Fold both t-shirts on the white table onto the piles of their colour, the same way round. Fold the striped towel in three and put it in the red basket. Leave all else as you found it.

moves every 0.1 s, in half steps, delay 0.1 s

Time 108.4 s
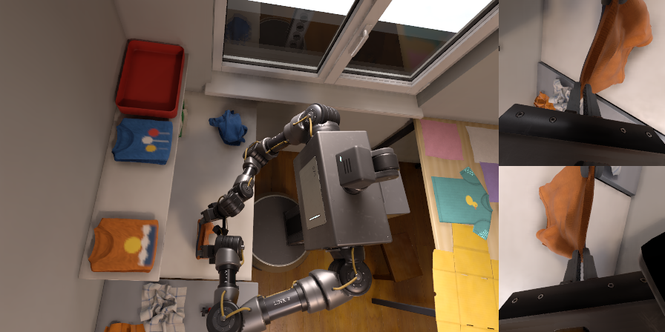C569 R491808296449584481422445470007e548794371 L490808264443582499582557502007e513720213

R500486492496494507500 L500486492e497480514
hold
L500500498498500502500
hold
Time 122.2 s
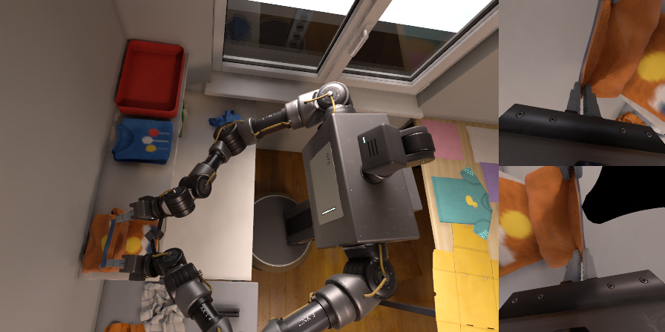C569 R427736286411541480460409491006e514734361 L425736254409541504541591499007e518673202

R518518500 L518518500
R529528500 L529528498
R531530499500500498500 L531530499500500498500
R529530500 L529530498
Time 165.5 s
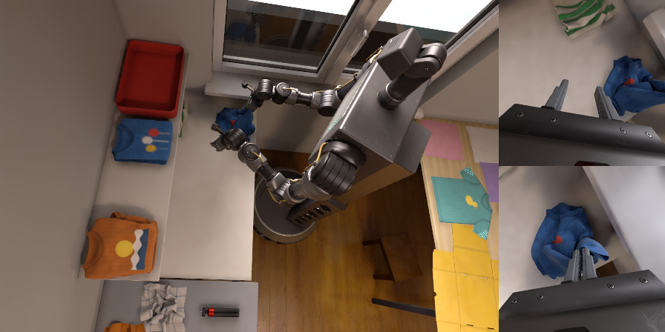C569 R538828451470595510533500594005e633775433 L502813394465587535570500571050e578777322

R492516498 L501496486
R498504500
L500500500
hold
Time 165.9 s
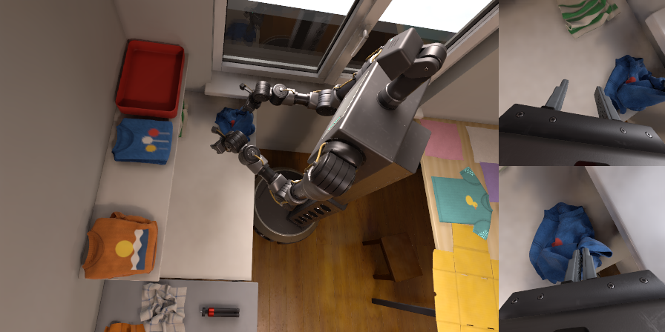C569 R537831451471595510534500594005e630774434 L503812391464587535570500572050e579777321

R500500500
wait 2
Re500498520
Re500496537
Re499494541
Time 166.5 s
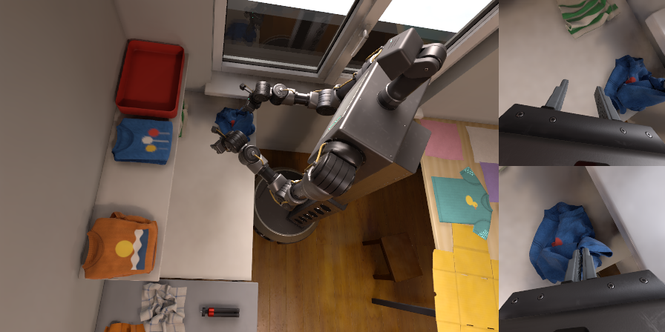C569 R537831450471595510534500594005e630774435 L503812391464587535570500572050e579777321

Re495492540
Re491488541
Re488486542
Re486486544
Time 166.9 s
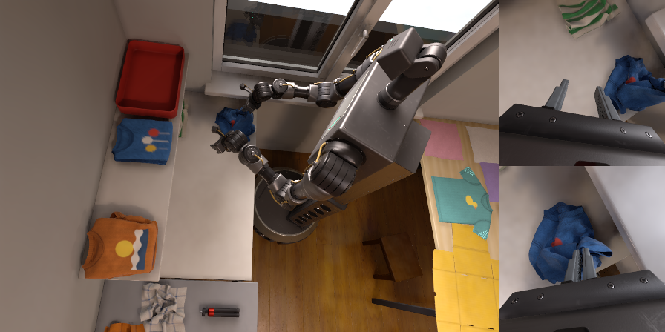C569 R537831451471595511534500594005e630772445 L503812391464587535570500572050e579777321

Re484482546
Re479478547
R498500500e477476548
Re475474548
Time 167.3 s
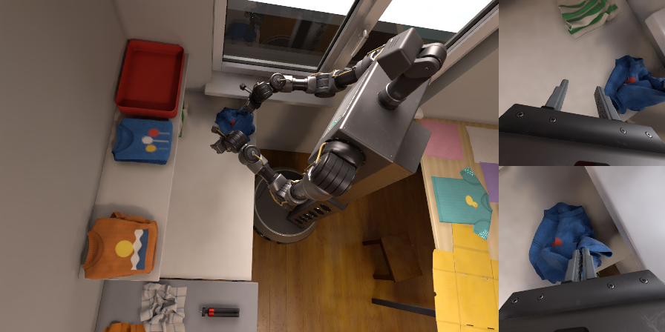C569 R537831451471595511534500594005e627768455 L503812391464587535570500572050e579777321

Re473468549
Re471464549
Re467462546
R500500500500500500533e466460544
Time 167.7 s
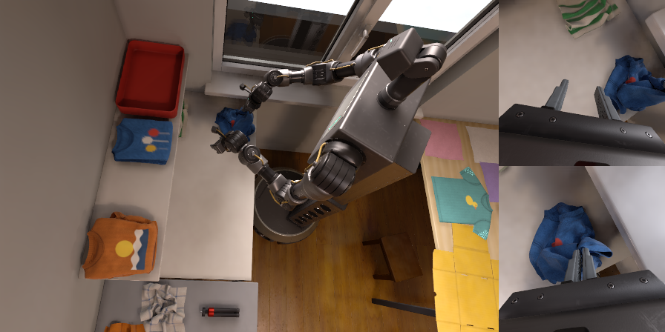C569 R537831450471595511534500594005e621762465 L503812391464587535570500572050e579777321

R502498502500502498500e475472529 L501498494500498500500
Re488488508 L503496488500496500500
R501496496498504500500 L504496482500494500500
R499494494500506500500 L502494480500494500500
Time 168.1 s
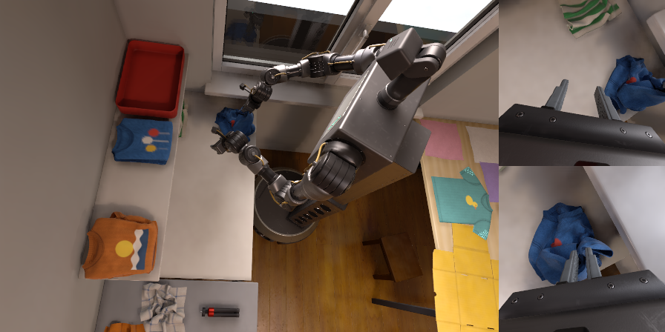C569 R537831451471595511535500594022e616756471 L503812390464587534569500573050e579777320

R500490490498512498500 L502494480500496500500
R502482484497522495500 L502494480500496500500
R502474472495528493500 L503494478498494500500
R502466462494528490500 L502494474498494500500
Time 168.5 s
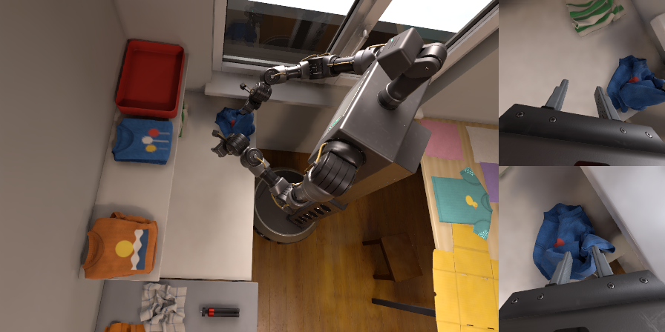C569 R537828449474596512544500590038e615757468 L503811386463587533566500575050e581777317

R503470458496526491500e465512439 L502494472500494500500
R502476455496528491500 L504494472500494498500
R501488459495530493500 L504492474
R499498457495532495500 L504492474500496500500
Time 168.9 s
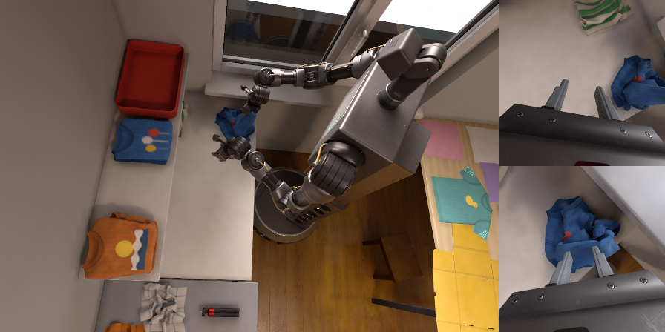C569 R538822440482598513562501579038e609760455 L504809380462587531562500578050e582777313

R500506455495532495500 L504492472500494500500
R499508451495532495500 L505494470498494500500
R497510448495532497500 L502492472498494500500
R495512448495534497500 L502492472500494500500
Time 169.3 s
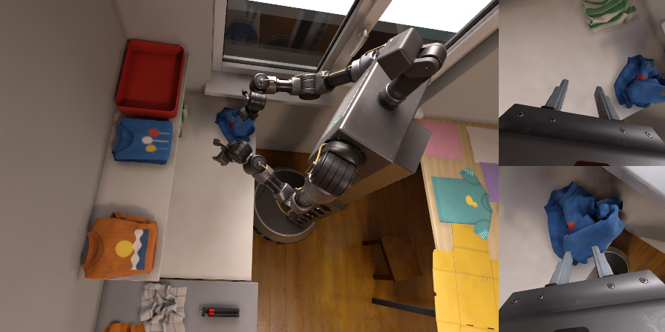C569 R538823431489599512579501562038e605762443 L505808375461587529560500580050e585777311

R496514452495532497500 L504492472500494500500
R496516454493532496500 L506494473
R497518460492532498500 L504492474500496500500
R496518462494532499500 L504492474500494500500
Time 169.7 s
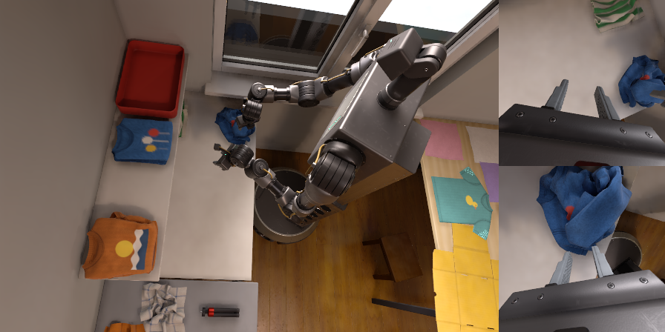C569 R537826420495599510591501541038e603762435 L506806368460587527557500583050e588777308

R498520471495532497500 L502494472498494500500
R497520477495532497500 L502494474498494498500
R498526483494526499500 L504494474
R498532491496516501500 L503494476500496500500
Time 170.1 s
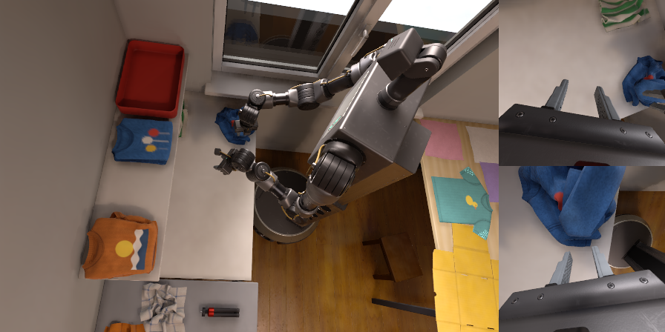C569 R536830413499600506599500517038e602762431 L506805363460588525553500585050e591777307

R499538496496512501500 L505494479500494500500
R499544496496512501500 L502494480498494500500
R497546493496512501500 L500494480498494500500
R495546495496510501500 L500496480500494500500
